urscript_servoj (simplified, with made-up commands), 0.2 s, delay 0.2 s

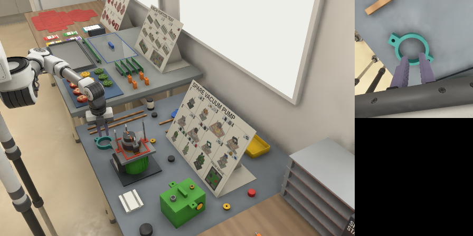R joints -78 85 109 146 108 84 33, 501 17 66, 0 0 -100, 97 -24 0, 20. Torso joints 681. Base. Camera 300 -1105 953, 37 71 -60, 88 -48 -3
servoj([-1.3541, 1.4756, 1.8937, 2.5486, 1.8918, 1.4746, 0.5843])
rq_move(209)
set_torso([0.681])
set_base([0.000, 0.000, 0.0000])

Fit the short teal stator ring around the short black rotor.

servoj([-1.3576, 1.4744, 1.9091, 2.5466, 1.9064, 1.4667, 0.5951])
rq_move(116)
